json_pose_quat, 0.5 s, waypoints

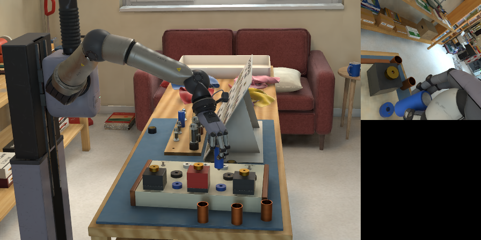R 574 -439 154, 2 0 -100, 50 -87 1, 18, tips 13 25 104, 20 55 105, 6 55 105, -9 36 47. Base. Camera 669 -1846 718, -13 94 -31, 99 13 -3
{"arm": {"position": [0.574, -0.439, 0.154], "rotation": [0.003, 0.966, 0.259, 0.008], "gripper": 0.018, "thumb": [0.013, 0.025, 0.104], "index": [0.020, 0.055, 0.105], "middle": [0.006, 0.055, 0.105], "ring": [-0.009, 0.036, 0.047]}, "base": [0.000, 0.000, 0.000]}

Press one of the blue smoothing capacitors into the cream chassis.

{"arm": {"position": [0.579, -0.446, 0.126], "rotation": [0.006, 0.966, 0.259, 0.011], "gripper": 0.003, "thumb": [0.014, 0.041, 0.099], "index": [0.019, 0.048, 0.103], "middle": [0.005, 0.046, 0.101]}, "base": [0.001, 0.001, 0.000]}
